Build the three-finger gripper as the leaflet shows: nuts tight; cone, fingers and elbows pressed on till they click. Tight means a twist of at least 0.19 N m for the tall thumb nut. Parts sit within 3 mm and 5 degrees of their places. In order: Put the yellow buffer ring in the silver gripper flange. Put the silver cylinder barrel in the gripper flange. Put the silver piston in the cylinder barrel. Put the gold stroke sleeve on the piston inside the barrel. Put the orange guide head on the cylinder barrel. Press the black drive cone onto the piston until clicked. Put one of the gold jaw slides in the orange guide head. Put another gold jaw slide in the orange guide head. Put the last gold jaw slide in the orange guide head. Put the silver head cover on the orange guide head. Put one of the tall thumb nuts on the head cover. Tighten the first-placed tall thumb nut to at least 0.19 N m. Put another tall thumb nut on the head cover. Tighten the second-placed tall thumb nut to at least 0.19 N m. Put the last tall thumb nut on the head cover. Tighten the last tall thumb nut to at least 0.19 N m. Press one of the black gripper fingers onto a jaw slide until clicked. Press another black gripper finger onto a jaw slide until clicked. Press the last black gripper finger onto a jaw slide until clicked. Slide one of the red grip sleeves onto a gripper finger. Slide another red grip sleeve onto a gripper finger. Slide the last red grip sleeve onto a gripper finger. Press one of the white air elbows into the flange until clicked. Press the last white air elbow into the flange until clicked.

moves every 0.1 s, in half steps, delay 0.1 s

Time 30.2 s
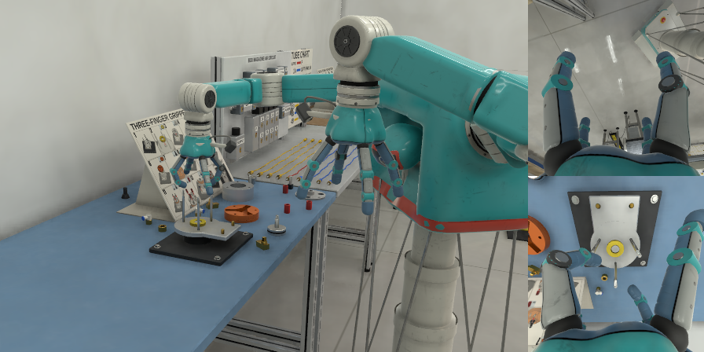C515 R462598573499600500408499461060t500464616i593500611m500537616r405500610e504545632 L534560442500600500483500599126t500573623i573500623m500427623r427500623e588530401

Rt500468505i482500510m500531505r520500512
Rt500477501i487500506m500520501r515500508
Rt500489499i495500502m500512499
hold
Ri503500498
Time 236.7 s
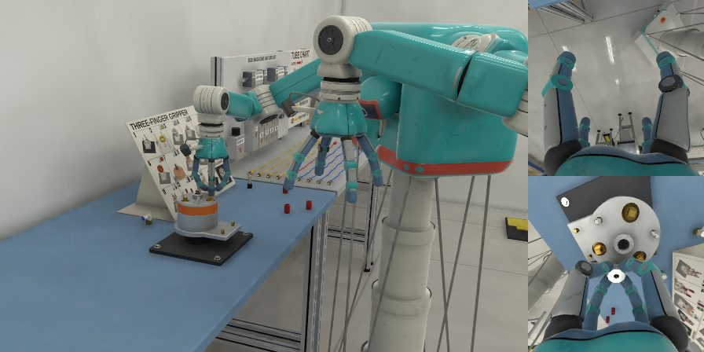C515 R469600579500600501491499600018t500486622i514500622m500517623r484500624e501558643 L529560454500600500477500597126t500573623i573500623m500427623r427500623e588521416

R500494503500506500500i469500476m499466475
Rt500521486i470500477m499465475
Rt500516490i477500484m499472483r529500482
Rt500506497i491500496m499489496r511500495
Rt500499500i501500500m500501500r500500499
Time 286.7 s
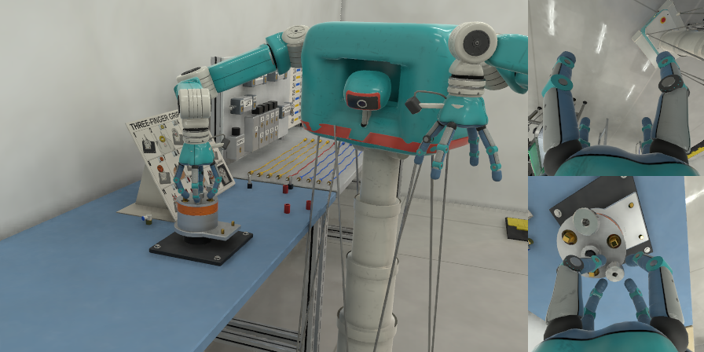C515 R463600562503600502521501402042t500473623i527500623m500528624r473500623e455544633 L588560485500600500429500570126t500573623i573500623m500427623r427500623e658521484

R502496501495382496500
R500496500496382499500
R502496501496382499500
R502498501496382499500
R502496501494382498500
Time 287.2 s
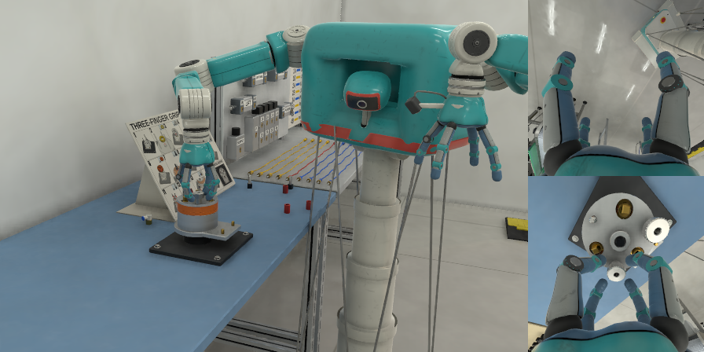C515 R463600562503600502593498463042t500473623i527500623m500528624r473500623e453540633 L588560485500600500429500570126t500573623i573500623m500427623r427500623e658521484

R502496501495380496500
R502496501496382499500
R502496501496382499500
R502496501496382499500
R500496503494382498500
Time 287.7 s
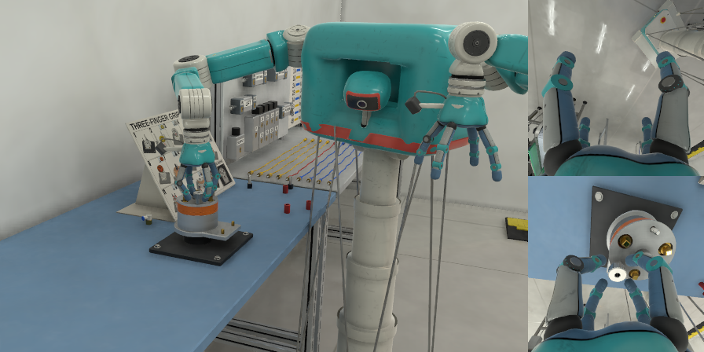C515 R463600562503600502575497566042t500473623i527500623m500528624r473500623e453537632 L588560485500600500429500570126t500573623i573500623m500427623r427500623e658521484

R500496503494380498500
R500496500496408499500
R503498500498454499500
hold
R502496501
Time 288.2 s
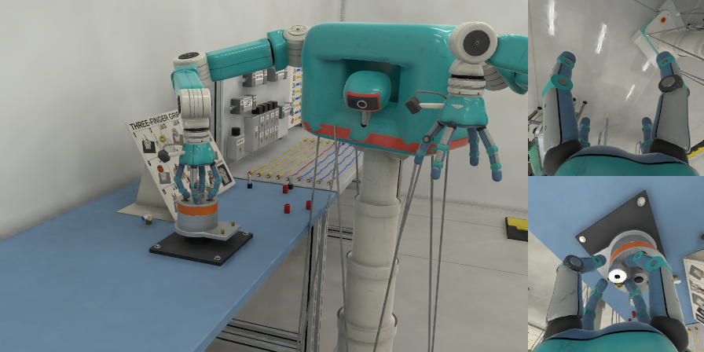C515 R463600562503600502509498600042t500473623i527500623m500528624r473500623e452535632 L588560485500600500429500570126t500573623i573500623m500427623r427500623e658521484

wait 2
Rt500504500i496500500m500495500r504500500
Rt500505500i495500500m500494500r505500500
Rt500505500i495500500m500494500r505500500
Rt500505500i495500500m500494500r505500500
Rt500505500i495500500m500494500r505500500
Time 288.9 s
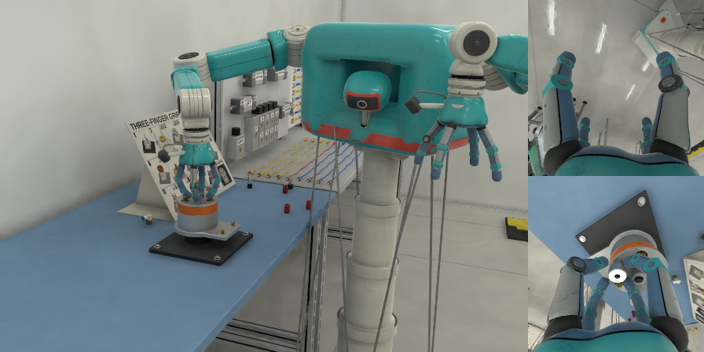C515 R463600562503600502510498599032t500477623i523500623m500523624r477500623e452535632 L588560485500600500429500570126t500573623i573500623m500427623r427500623e658521484

Rt500505500i495500500m500494500r505500500
Rt500505500i494500500r506500500
Rt500505500i499500500m500499499r506500500
Rt500501500r506500500
Rt500504498i491500496m500490496r507500497
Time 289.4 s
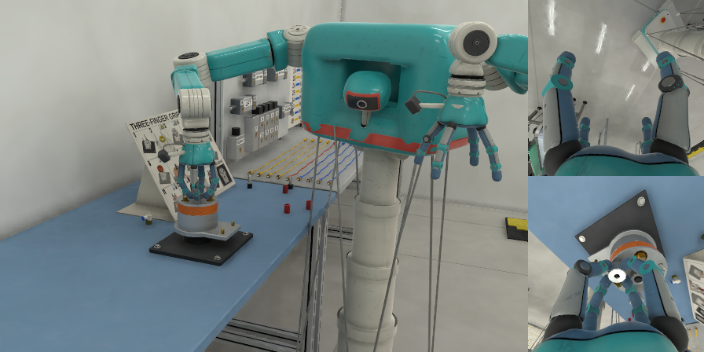C515 R463600562503600502510498599021t500484624i518500624m500519624r483500624e452535632 L588560485500600500429500570126t500573623i573500623m500427623r427500623e658521484

Rt500513493i477500488m500476488r519500489
Rt500518489i471500482m500470482r526500482
R500496500502508501500m500472483r525500483
R500496500502548501500i473500483e500496497
R500496500503594503500r524500484
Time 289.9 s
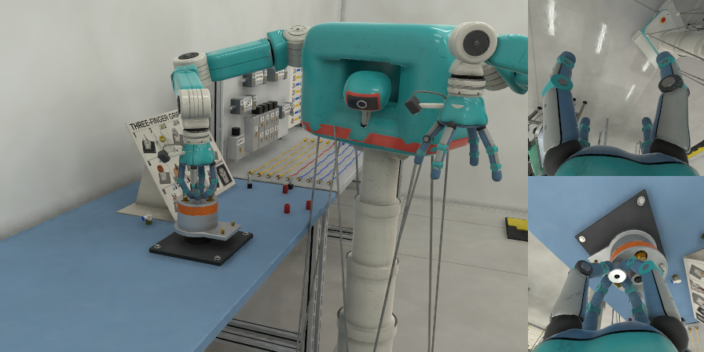C515 R463600562503600502516497599018t500486622i516500623m500517623r486500623e452535632 L588560485500600500429500570126t500573623i573500623m500427623r427500623e658521484

R502496501503616503500
R502496501504620501500
R502496501504620501500
R503496500506620502500t500519488i470500480m500470480r527500481
R503496500506620502500t500521487i467500477m501467477r530500478
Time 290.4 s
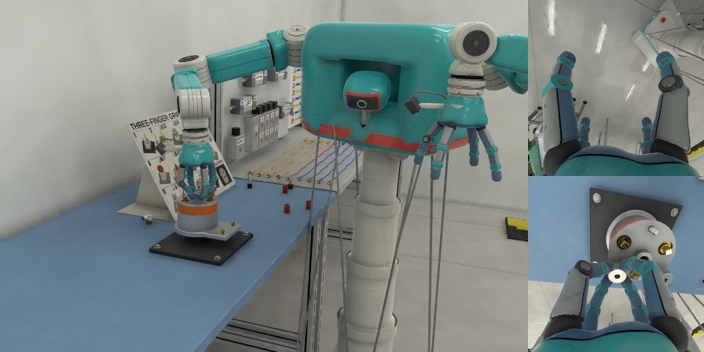C515 R462600562503600502594496534018t500486622i516500623m500516623r486500623e453538633 L588560485500600500429500570126t500573623i573500623m500427623r427500623e658521484

R503496500505620504500t500523485i465500474m501465474r532500475
R503494500503620503500m501465474e503508500
R504494498504620501500m501465474
R504494498504622501500m501465474
R504494498504620501500
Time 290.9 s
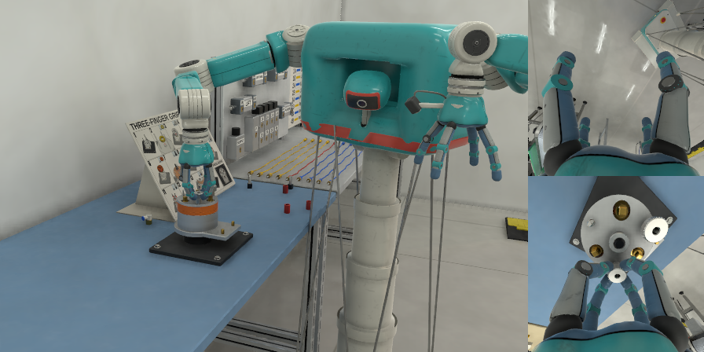C515 R462600563503600502579499439017t500486622i516500623m500516623r486500622e453540633 L588560485500600500429500570126t500573623i573500623m500427623r427500623e658521484

R504494498503620503500
R504494495503620503500
R504494495504620501500
R502494494504620501500t500523484m501466475
R501494496504622501500e505514497
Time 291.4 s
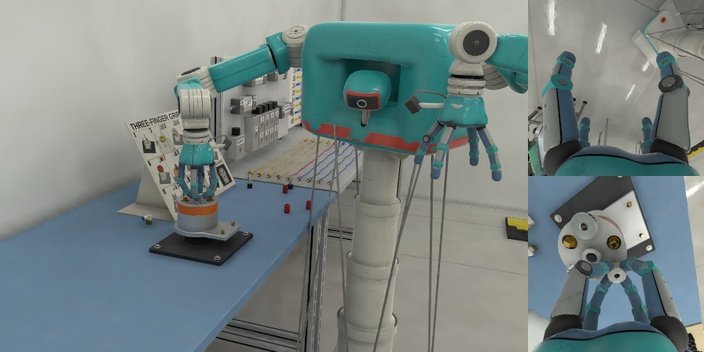C515 R463600563503600502469503405017t500486623i516500623m500516623r486500622e456547634 L588560486500600500429500570126t500573623i573500623m500427623r427500623e658521484

R501494496503620503500
R501494496503620503500
R500494494504620501500
R500494494504620501500
R498494496503622503500
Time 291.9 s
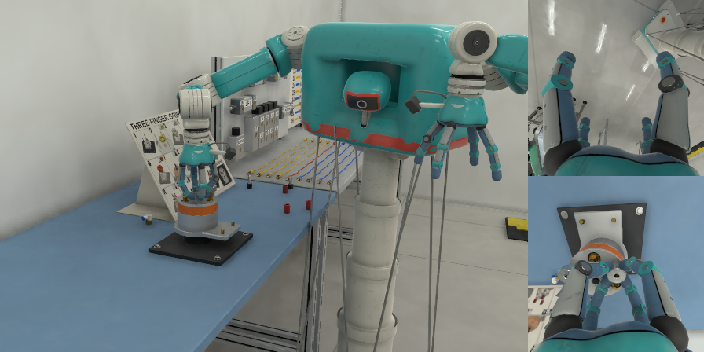C515 R463600563503600502403504474017t500486622i516500623m500516623r486500623e458551634 L588560486500600500429500570126t500573623i573500623m500427623r427500623e658521484

R498494496503622503500
R498494496503622503500e514520496
R497494497504620501500
R497494497504612501500
R497494497503572503500
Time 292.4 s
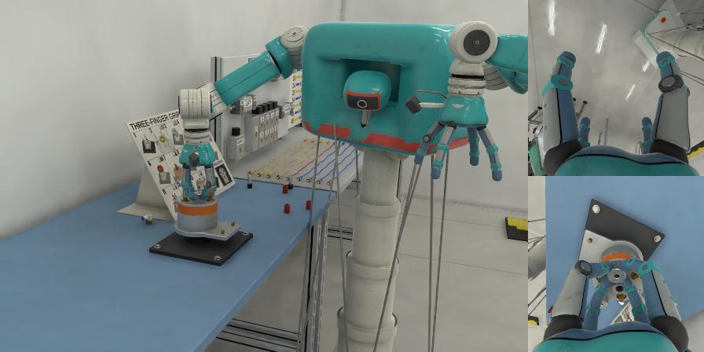C515 R463600563503600502434501575017t500486622i516500623m500516623r485500623e462557633 L588560485500600500429500570126t500573623i573500623m500427623r427500623e658521484

R497494497500528503500
hold
hold
R498494499500498500500t500518489i473500483m501473483r526500482
R498494499500494500500t500506497i490500496m500490496r510500496
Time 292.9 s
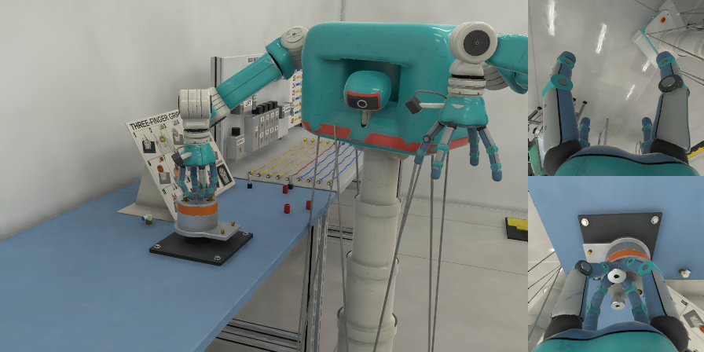C515 R463600563503600502462499592017t500486622i516500623m500516623r486500623e463560633 L588560485500600500429500570126t500573623i573500623m500427623r427500623e658521484

R497494497498488499500t500499500i501500500m500501500r499500500
R497494500497476500500t500498500i502500500m500502500r498500500
R498496499497438500500t500497499i503500499m500502499r498500499
R500496500496402499500t500496499i504500499m500503499r498500499
R500496500496384499500t500490500i509500500m500509499r491500499
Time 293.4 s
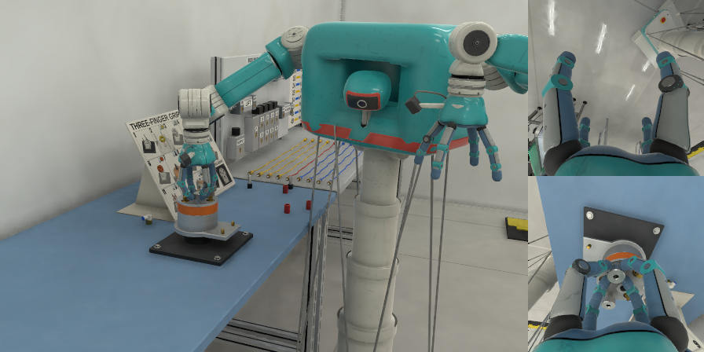C515 R463600562503600502434500575024t500483622i518500623m500520624r481500624e462558633 L588560485500600500429500570126t500573623i573500623m500427623r427500623e658521484

R499496502496380499500r490500499e480468501
R502496501497382497500t500494501m500506500r493500500
R502496501497382497500m500502500r497500500
R502496501495380496500
R502496501494382498500
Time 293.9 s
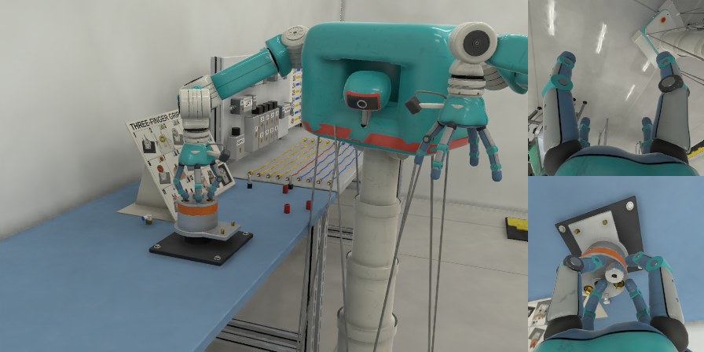C515 R463600562503600502403503476041t500473623i527500623m500528623r472500623e458551633 L588560485500600500429500570126t500573623i573500623m500427623r427500623e658521484

R502496501494382498500
R502496501496380499500
R502496501496380499500
R502496501496380499500
R502496501497382497500
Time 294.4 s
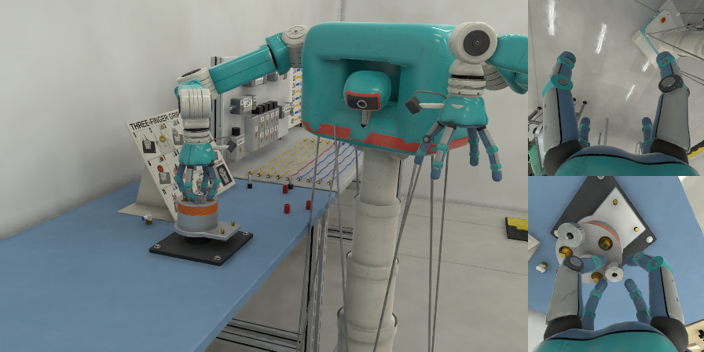C515 R463600562503600501478502402041t500473623i527500623m500528623r472500623e455546634 L588560485500600500429500570126t500573623i573500623m500427623r427500623e658521484

R502496501497382497500
R500496500494382498500e491476498
R502498501494380498500
R502496501496382499500
R502496501496382499500
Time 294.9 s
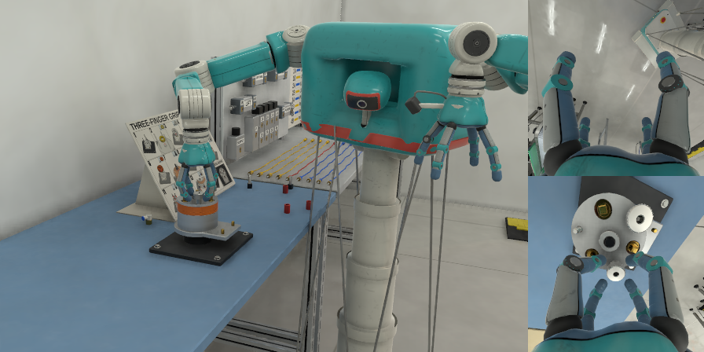C515 R463600562503600502577499436041t500473623i527500623m500528623r472500623e454541633 L588560485500600500429500570126t500573623i573500623m500427623r427500623e658521484

R500494500496380499500
R502496501497380497500
R502496501497382497500
R502496501494382498500
R502496501494382498500
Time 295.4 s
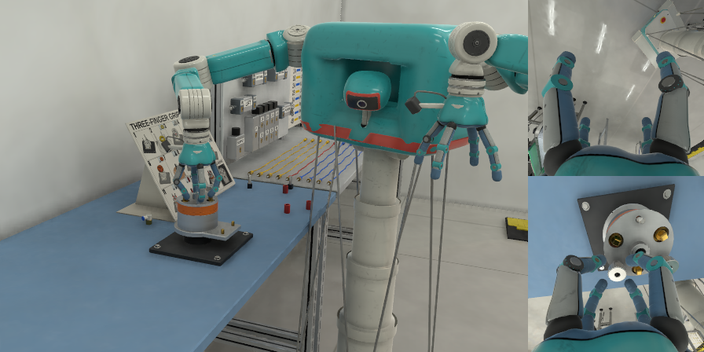C515 R463600562503600502587496549041t500473623i527500623m500528623r472500623e453537632 L588560485500600500429500570126t500573623i573500623m500427623r427500623e658521484

R500496503496382499500
R500496503496382499500
R500496500494388498500
R502496501497430497500
R502496501500474500500
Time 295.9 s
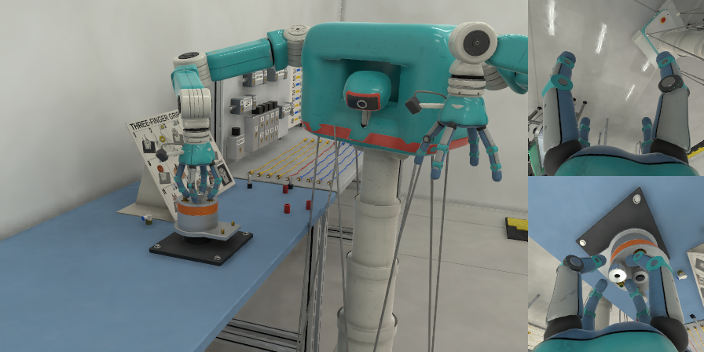C515 R463600562503600501514498599041t500473623i527500623m500528623r472500623e452535632 L588560485500600500429500570126t500573623i573500623m500427623r427500623e658521484

hold
hold
Rt500504500i496500500m500496500r503500500
Rt500505500i495500500r504500500
Rt500505500i495500500m500496500
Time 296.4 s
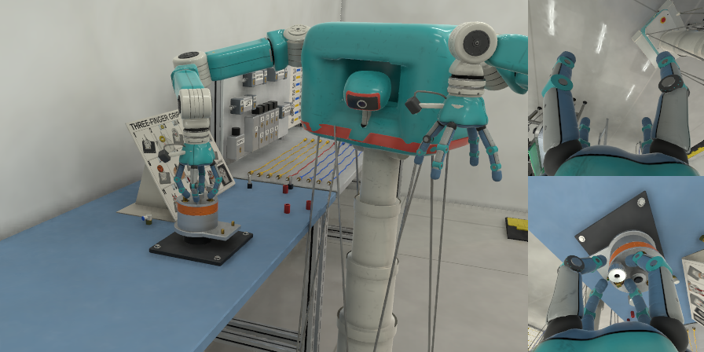C515 R463600562503600502509498600038t500475623i525500623m500526623r473500623e452534632 L588560485500600500429500570126t500573623i573500623m500427623r427500623e658521484

Rt500505500i495500500m500495500r504500500
Rt500505500i495500500r504500500
Rt500505500i495500500m500495500r504500500
Rt500505500i495500500m500495500r504500500
Rt500505500i495500500m500495500r504500500
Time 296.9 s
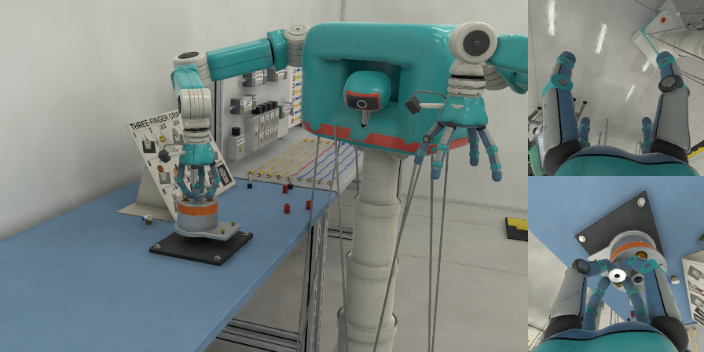C515 R463600562503600502509498600024t500483623i519500623m500520623r479500623e452534632 L588560485500600500429500570126t500573623i573500623m500427623r427500623e658521484

Rt500499500i500500499m500501500r504500501
Rt500499499i500500499m500501499r504500500
R502498501500508500500r505500500
R502498501502546501500t500505498i493500497m500492497r507500497e500498500
R502496501502588501500t500514493i479500489m500479490r519500489
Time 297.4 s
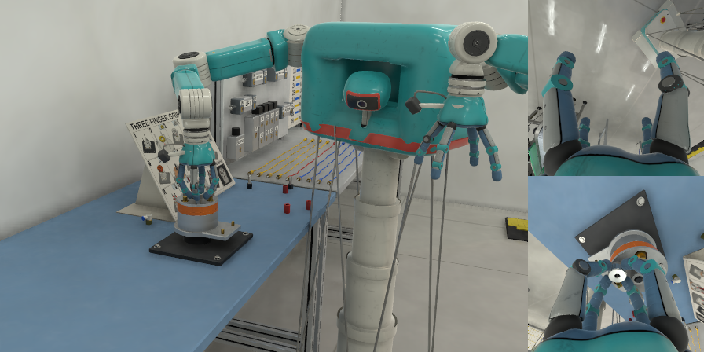C515 R463600562503600502515498599024t500483623i519500623m500520623r483500624e452534632 L588560485500600500429500570126t500573623i573500623m500427623r427500623e658521484

R502496501504608501500t500521487i468500479m500469481r529500479
R502496501504612501500t500516491i474500484m500476486r524500485
R502494501504612501500t500517490i473500483m500475485r524500484
R502494501503614503500t500519488i471500480m500473482r527500481
R503494500505614504500t500521487i468500477m500470479r530500478
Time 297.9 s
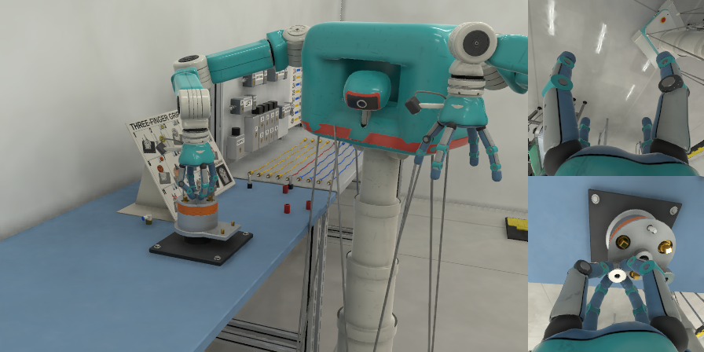C515 R462600562503600502591496542018t500486622i516500623m500517622r486500622e453537633 L588560485500600500429500570126t500573623i573500623m500427623r427500623e658521484

R503494500506612502500t500522486i467500476m500469478r531500477
R503494500504612501500i467500475e502506501
R504494498503612503500
R504494498503614503500
R504494498504614501500
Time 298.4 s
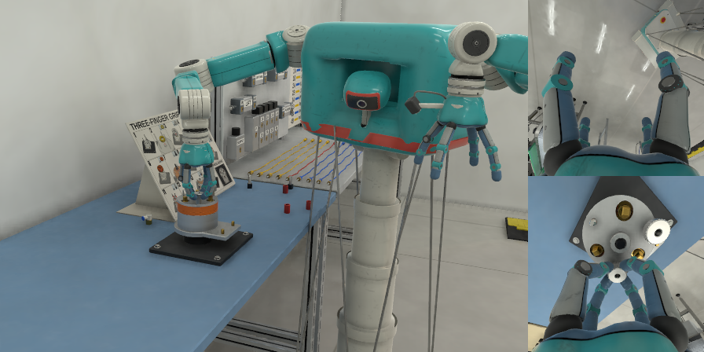C515 R462600563503600502575499434015t500487621i515500622m500515621r487500621e453540633 L588560486500600500429500570126t500573623i573500623m500427623r427500623e658521484

R504494498504612501500i468500477r528500479
R503492497503612503500
R503492497503612503500
R503494497503614503500
R503494497503614503500e506512500
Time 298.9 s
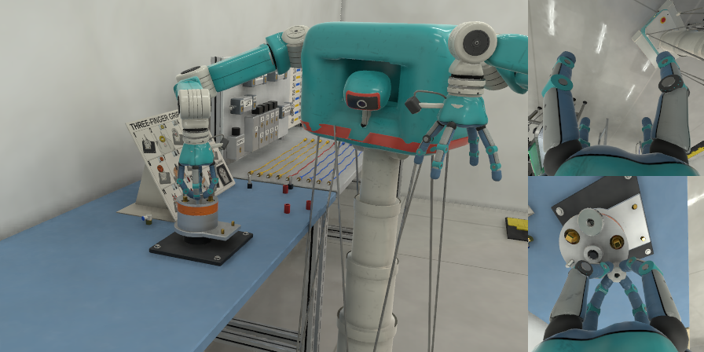C515 R463600563503600502481503402016t500486622i516500622m500515621r487500622e455545634 L588560486500600500429500570126t500573623i573500623m500427623r427500623e658521484

R501494496503612503500
R501494496503612503500t500523484i467499475m500471479r530499478
R501494496503612503500
R500494494503612503500
R500494494503614503500
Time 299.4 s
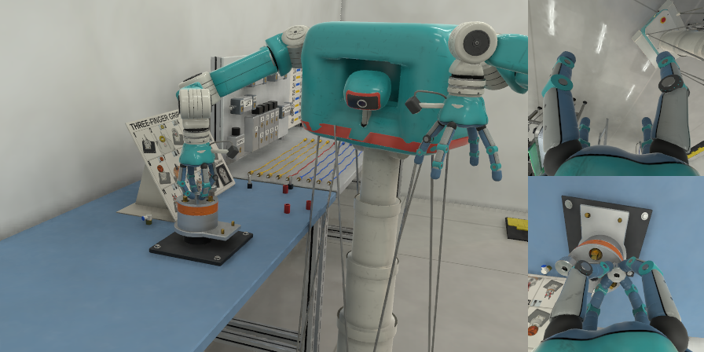C515 R463600563503600503406504466017t500486622i516500622m500516621r486500622e457550634 L588560486500600500429500570126t500573623i573500623m500427623r427500623e658521484

R498494496503614503500i468499476r531499478e508516499
R498494496503614503500i468499476r531499477
R498494496503614503500
R497494497503610503500i468499476r531499476
R497494497503584503500i469499476r531499477
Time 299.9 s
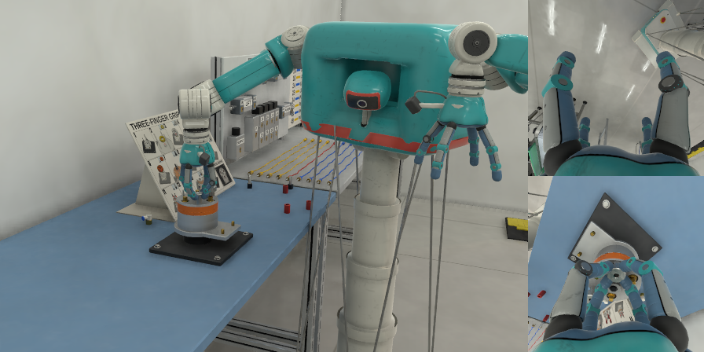C515 R463600563503600502422501562017t500486622i515500622m500516622r485500623e461556633 L588560486500600500429500570126t500573623i573500623m500427623r427500623e658521484

R498494499502558501500i469499477m499470479r531499477
R498494499502544501500i469498477m499470479r532498477
R498494499502540501500i469498477m499470479r532498477
R498494499500538503500i469498478m499469479r532498477e501502498
R498494499500534503500i469498477m499469478r532498476
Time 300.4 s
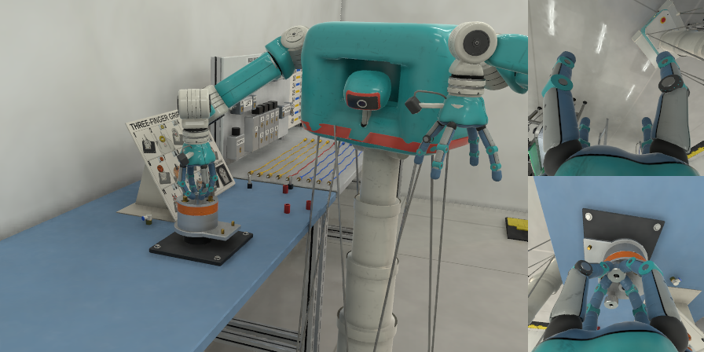C515 R463600562503600502452500588018t500486622i515500622m500517622r484500623e462558633 L588560485500600500429500570126t500573623i573500623m500427623r427500623e658521484

R497494500502522501500i469498478m499469478r533498476
Ri470498478m498467476r533498475
R500494506t500520486i473498480m498466476r534498476
Ri473498480m498466476r534499475
Rt500515490i479499486m498473483r527499483
R500494506500498500500t500506497i492500496m499490496r510500496
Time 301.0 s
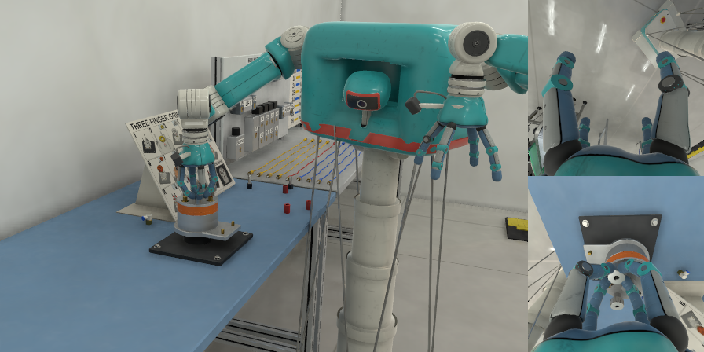C515 R463600562503600502461499592017t500488621i512500621m500519623r483500623e463558632 L588560485500600500429500570126t500573623i573500623m500427623r427500623e658521484

R500494506500496500500t500499500i501500500m500501500r499500500
R500494506499490502500t500498500i502500500m500502500r498500500
R500496506499478502500t500497500i503500500m500503500r498500500
R502498504498448499500t500497499i503500499m500504499r497500499
R500498503497418497500t500490500i511500500m500507500r492500499
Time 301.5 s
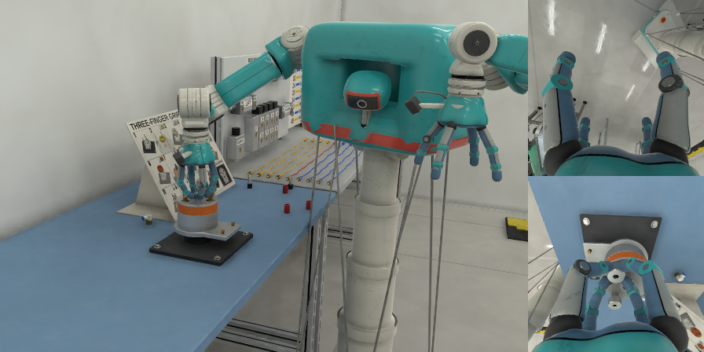C515 R463600562503600502453500589024t500484622i515500622m500521623r479500624e462558633 L588560485500600500429500570126t500573623i573500623m500427623r427500623e658521484

R502496501496402499500t500488501i511500501m500505500r493500499
R502496501496398499500t500492502r495500500
R502496501497400497500t500497501
R502496501497400497500
R502498501496400499500e486476501
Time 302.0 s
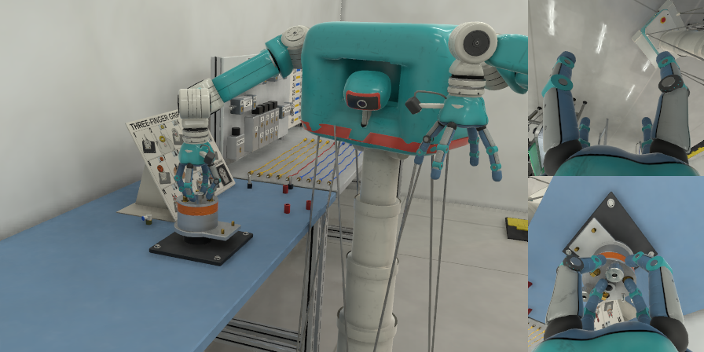C515 R463600562503600502403502523041t500473623i526500623m500527623r473500623e459553633 L588560485500600500429500570126t500573623i573500623m500427623r427500623e658521484

R502498501496408499500
R502496501498442499500
R502496501498478499500
hold
hold
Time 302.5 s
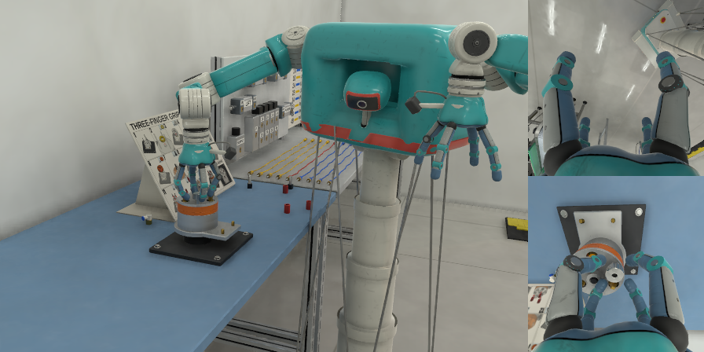C515 R463600562503600502408503461041t500473623i527500623m500527623r472500623e457549634 L588560485500600500429500570126t500573623i573500623m500427623r427500623e658521484

Rt500504500i497500500m500496500r504500500
Rt500505500i496500500r505500500
Rt500505500i496500500m500495500r505500500
Rt500505500i496500500m500495500r505500500
Rt500505500i496500500m500495500r505500500
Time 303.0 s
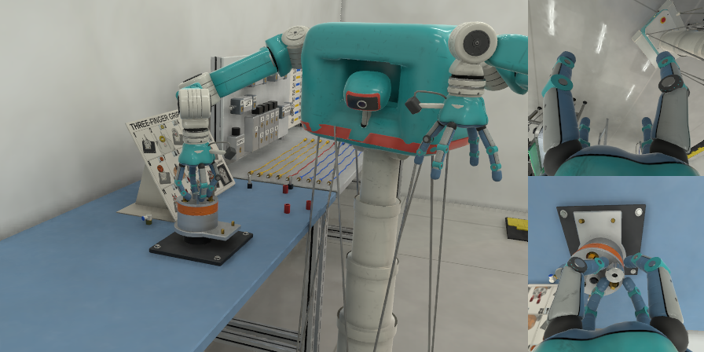C515 R463600562503600501408503461030t500479623i523500623m500522623r478500623e457549634 L588560485500600500429500570126t500573623i573500623m500427623r427500623e658521484

Rt500505500i496500500m500495500r505500500
Rt500505500i496500500m500495500r506500500
R500496500t500499500i496500500m500495500r501500500
R500496500502508501500i496500500m500497500
R500496500502546501500t500499499i495500500m500500499
